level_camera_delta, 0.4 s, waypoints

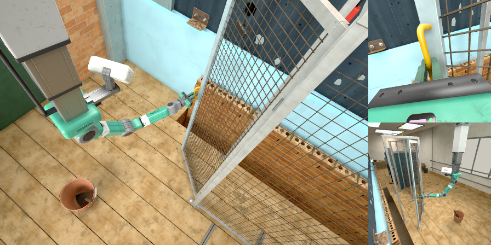R 266 1283 1024, 77 -7 63, 63 0 -78, 12. Base. Camera 2349, 12 85 51, 99 -14 0

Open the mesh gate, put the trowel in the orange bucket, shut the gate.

R530502506499506500490 B500500500
